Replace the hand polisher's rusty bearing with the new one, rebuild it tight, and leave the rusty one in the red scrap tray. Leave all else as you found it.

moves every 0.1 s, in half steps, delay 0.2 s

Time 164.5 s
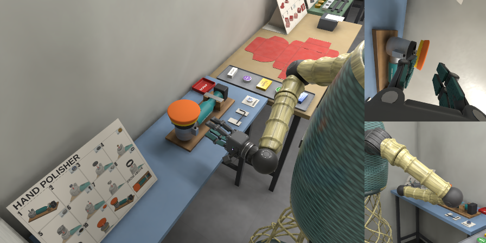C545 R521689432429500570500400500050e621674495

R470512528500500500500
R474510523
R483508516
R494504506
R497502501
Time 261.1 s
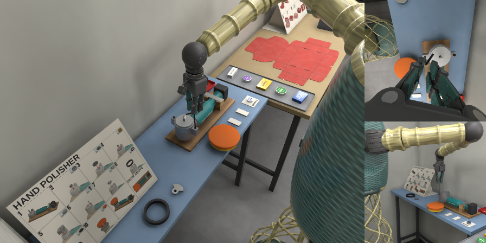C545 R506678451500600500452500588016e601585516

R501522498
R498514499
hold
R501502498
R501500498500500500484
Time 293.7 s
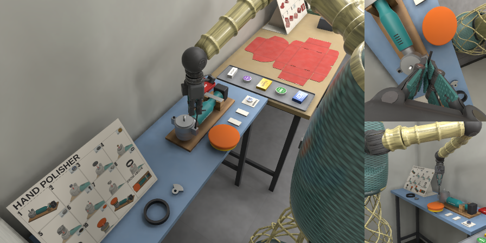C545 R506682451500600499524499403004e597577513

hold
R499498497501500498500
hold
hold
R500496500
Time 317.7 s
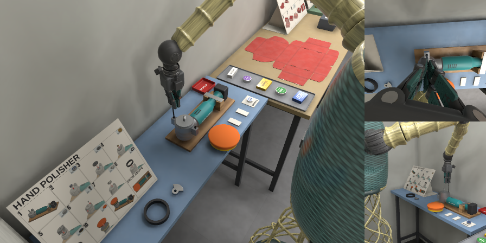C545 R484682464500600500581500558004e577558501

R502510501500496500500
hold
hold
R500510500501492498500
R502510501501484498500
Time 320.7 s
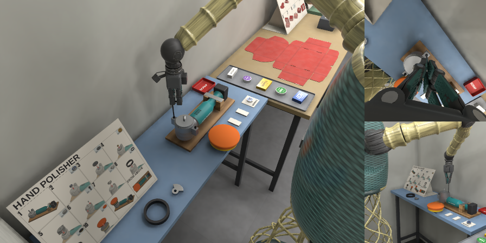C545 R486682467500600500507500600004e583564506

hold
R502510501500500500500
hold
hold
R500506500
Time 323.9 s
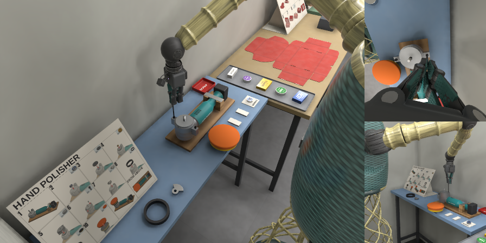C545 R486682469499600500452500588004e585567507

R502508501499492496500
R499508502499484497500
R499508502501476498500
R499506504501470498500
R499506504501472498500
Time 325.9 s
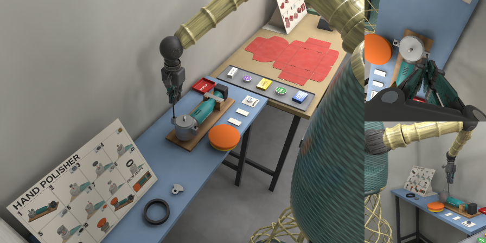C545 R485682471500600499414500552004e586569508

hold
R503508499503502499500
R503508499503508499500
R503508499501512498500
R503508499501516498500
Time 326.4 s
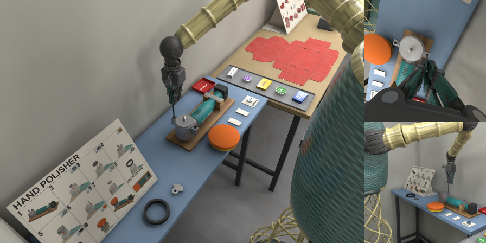C545 R485682471499600499415500552004e586569508

R503508499501518498500
R503508499501518498500
R503508499501516498500
R503508499501512498500
hold
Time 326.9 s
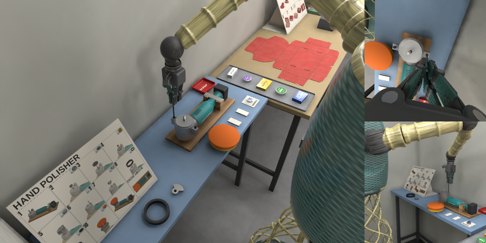C545 R486682470499600499423500564004e586568508

hold
hold
R502508501501504498500
R502508501501510498500
R503508499501514498500
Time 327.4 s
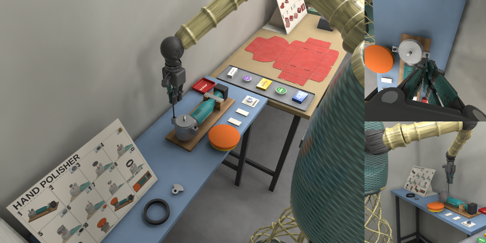C545 R486682470499600499426500568004e586568508

R501508498501516498500
R503508499501518498500
R503510499501518498500
R503508499501516498500
R501508498501512498500
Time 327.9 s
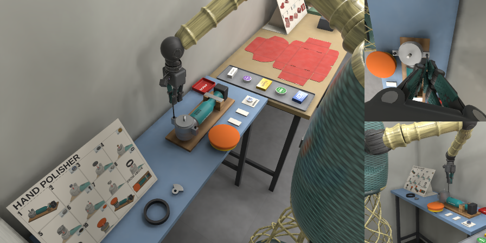C545 R486682470499600499437500577004e585568508

hold
hold
hold
R502508501501504498500
R503508499501510498500
R501508498501514498500
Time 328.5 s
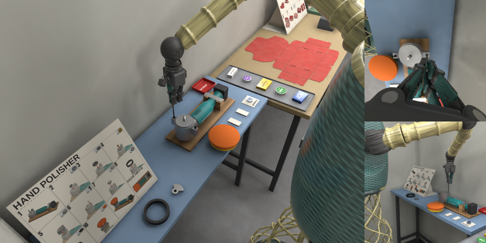C545 R486682470500600499442500581004e585567507

R501508498501516498500
R501508498501518498500e497506501
R503508497501518498500
R503508497501516498500
R503510499501512498500
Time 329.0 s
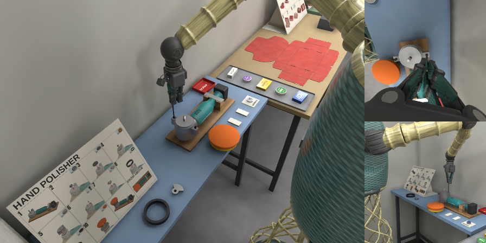C545 R486682469500600500453500588004e585567507

hold
hold
hold
R500512500
hold
R501514498
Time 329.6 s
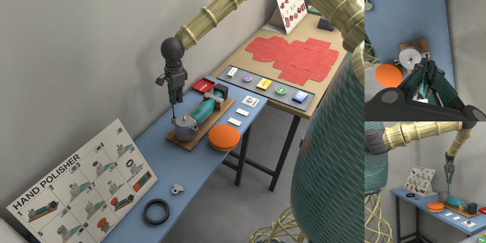C545 R486682469500600500460500592004e585567507

R500516500
hold
hold
R500516500500494500500
R500516500500486500500
R499516502499478497500
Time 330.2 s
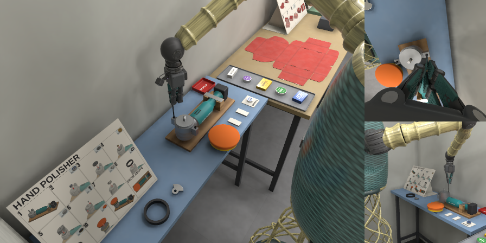C545 R486682469500600500460500592004e584567507

R499516504499472497500
R499516504501470498500
R501516504500470500500
R501516504500474500500
R501516503501482498500
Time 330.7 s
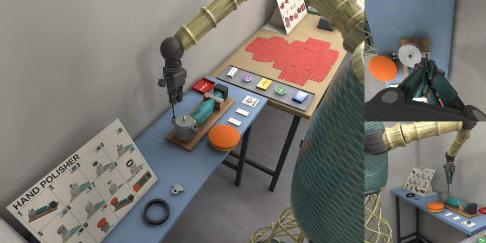C545 R486682470500600500440500580004e585567507

R499516502501490496500
hold
R502516501
hold
hold
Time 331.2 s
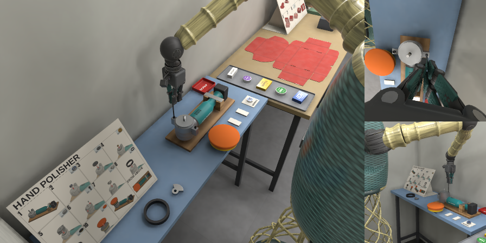C545 R486682470500600500431500573004e585568508

R502516501501494498500
R501516503501486498500
R499516502501478498500
R499516504501472498500
R499516504501468496500
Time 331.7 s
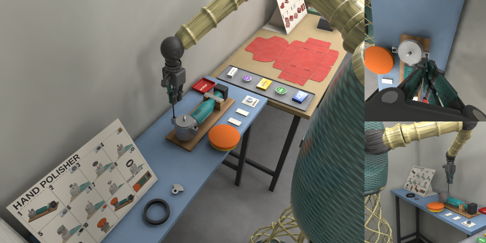C545 R486682470499600500427500568004e586568508

R497516501501470496500
R499516502501476498500
R499516502501482498500
R502516501501490498500
hold
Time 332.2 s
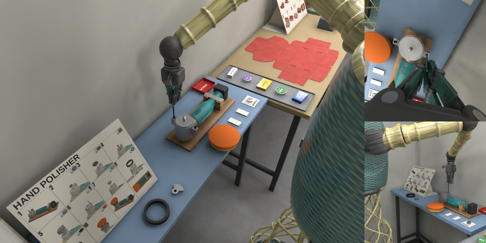C545 R485682471499600499412500548004e585569508

hold
R500516500501492498500
R499516502501486498500
R499516502501478498500
R497516501501472498500
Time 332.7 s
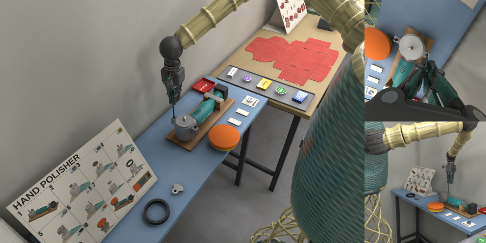C545 R485682471499600500409500542004e585570508

R497516501501470498500
R497516501501470498500
R497516501501474498500
R500516500501482498500
R500516500503490499500
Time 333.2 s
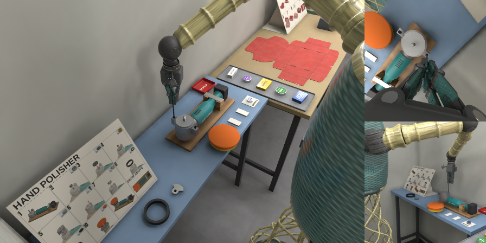C545 R484682471500600499402500518004e585571508

hold
hold
R500516500501494498500
R500516500501486498500
R498516499501478498500
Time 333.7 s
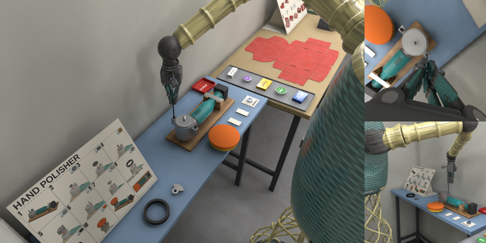C545 R484682471500600500401500511004e585571508

R498516499501472498500
R498516499501468498500
R500516500500470500500
R500516500500476500500
R500516500501482498500
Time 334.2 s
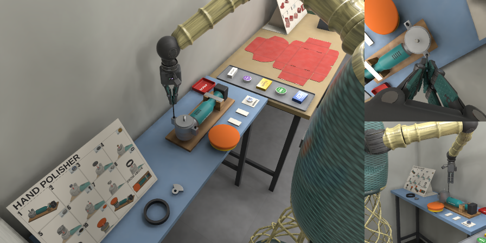C545 R483682471500600500401500488004e584572508

R500516500501490498500
hold
hold
R501516498503488499500
R501514498501474498500
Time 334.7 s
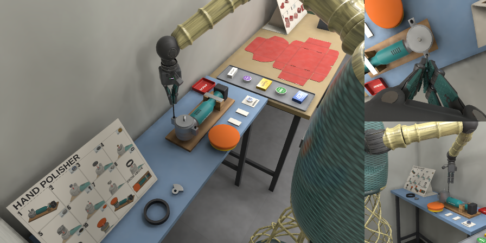C545 R482682471500600499403500477004e584572509

R498514499501460498500
R496514499500450500500
R495514496500444500500e496520501
R495512496500444500500
R495512494501444498500
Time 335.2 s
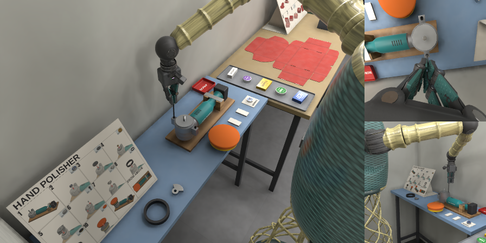C545 R481682471500600500415500448004e584573508

R495512494501442498500
R495510494500442500500
R497510495500444500500
R497510495500444500500
R498510493500446500500
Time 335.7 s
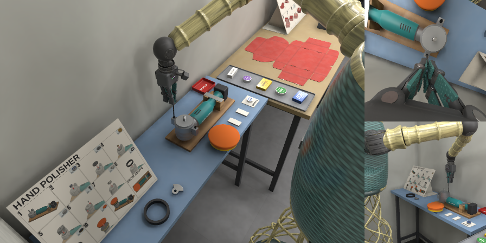C545 R480682470500600500453500412004e583576508

R500510494500454500500
R499510496502466501500
R501510498500482500500
hold
hold
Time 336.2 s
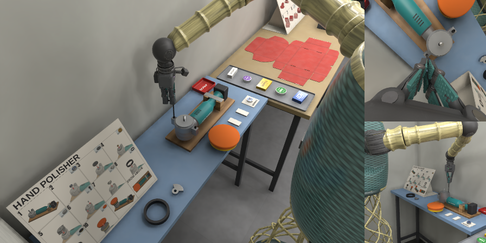C545 R479682468500600500491500400004e582577508

R502506501
R502500501
R502496501
R500492500
R498488499
R499488497
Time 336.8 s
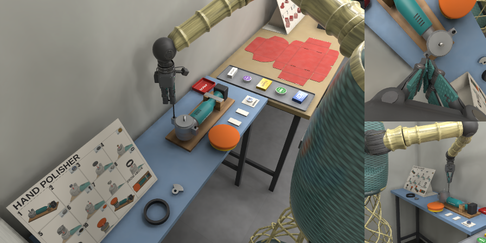C545 R479682469500600499492499400004e583577509

hold
hold
R500500500
hold
hold
R501500503500522500500
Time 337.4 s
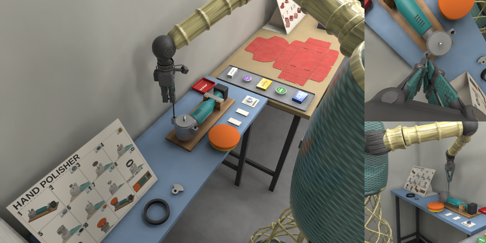C545 R479680469500600499492499400004e583576508

R503500505500548500500
R504500508501576498500
R508500509501594498500
R508500507502602501500e508492502
R511498505502604501500
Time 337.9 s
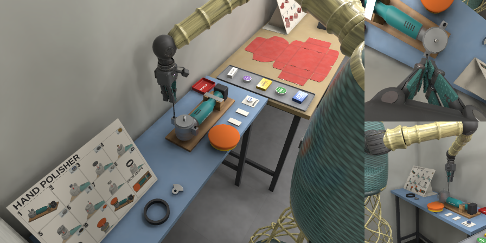C545 R480680470500600499459500409004e583574508

R513500504500604500500
R512502502500604500500
R513502498500602500500
R511498497500600500500
R512498495500600500500e492458485
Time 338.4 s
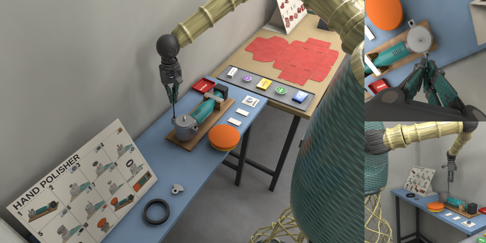C545 R483680471500600500400500491004e585571508

R511498493501600498500e477432472
R509498490501600498500e479440473
R508498488500600500500e487460481
R506500487500600500500
R503498490500600500500
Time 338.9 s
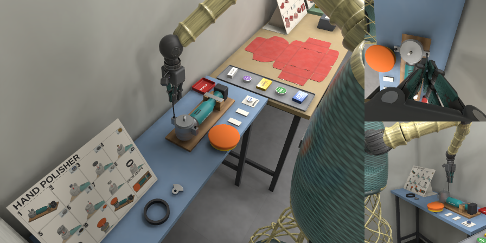C545 R486680470501600500427500568004e582559504

R502500488500600500500
R497500484500602500500
R494500486501604498500
R493500487500604500500
R493500489502604501500
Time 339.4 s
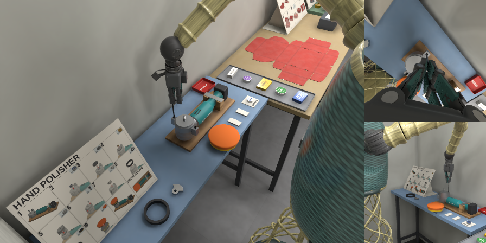C545 R486680467500600500513500599004e578552499

R488498490500606500500
R488500492500608500500
R487500496501608498500
R486500498501610498500e461462452
R485500500500610500500
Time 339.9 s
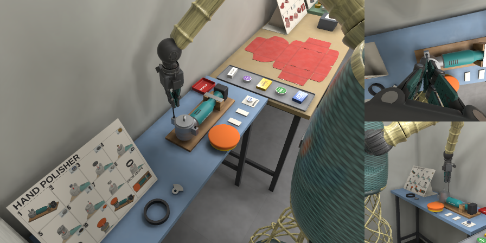C545 R484681464500600500594500535004e570544491

R486498504502610501500
R489498507503610499500
R489498509501608498500
R491500508500592500500e463468444
R496500507502570501500e468470448
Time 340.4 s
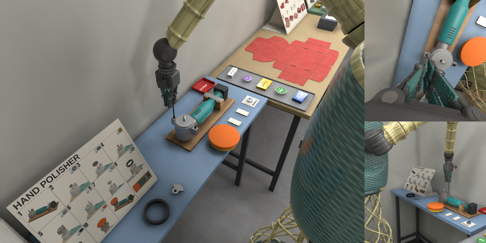C545 R480681465501600500578499437004e560534478

R499498504502542501500e480482469
hold
hold
R500500500500500500500
hold
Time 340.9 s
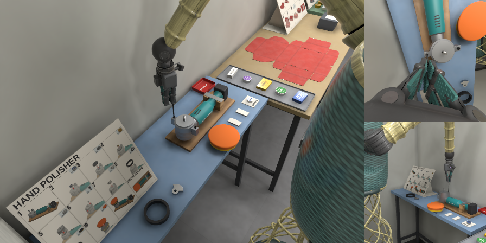C545 R479681466500600500543500410004e554529469

hold
hold
hold
R500502500
R501504498
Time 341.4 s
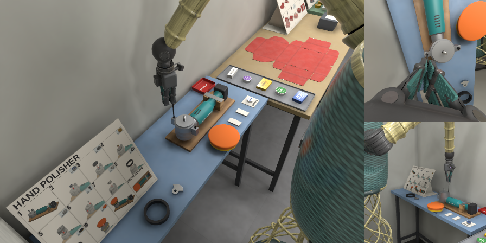C545 R479681466500600500543500410004e554529469

hold
R500502500
hold
hold
hold
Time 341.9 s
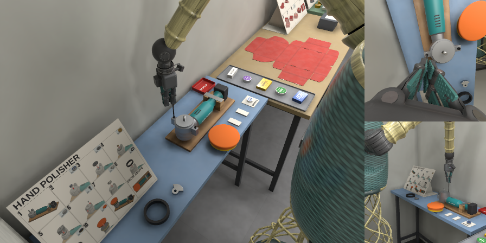C545 R479681466500600500543500410004e553529469

hold
R500500500
R500504500
R500506500
R500508500
R500508500
R500510500
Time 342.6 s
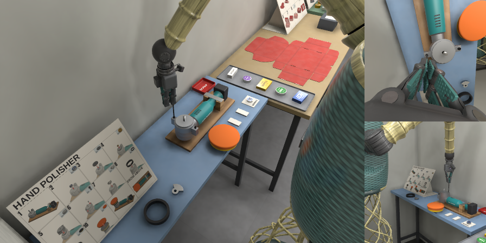C545 R479682466500600500543500410004e553530469

hold
hold
R502512501500488500500
R503512499500474500500
R503512497499458502500
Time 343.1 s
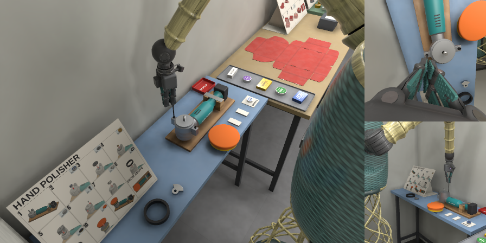C545 R479682466501600500543500410004e553530469

R506512495499444502500
R506512495500440500500
R508512496498438499500
R508514496498438499500
R509514497497438501500
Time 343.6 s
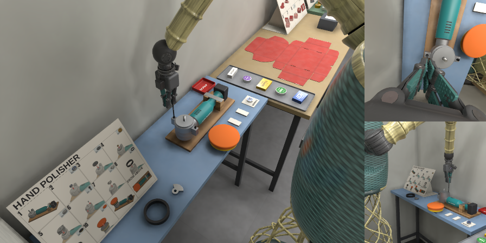C545 R480682465500600501575500434004e556533474

R509514497497438501500
R509514497498440499500
R509514499498440499500
R508514500498440499500
R506514500498450499500
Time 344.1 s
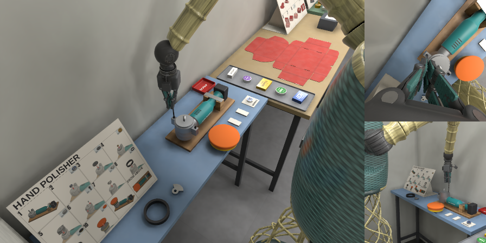C545 R482682464500600501599500484004e562538482

R506514502498464499500
R504514501498480499500
hold
hold
R502514501498484499500
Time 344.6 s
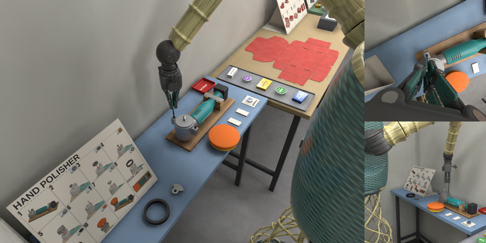C545 R483682464500600500597500523004e566541487

R506514502498466499500
R508514502498446499500
R510514503498432499500
R509514505498426499500
R508514507498424499500
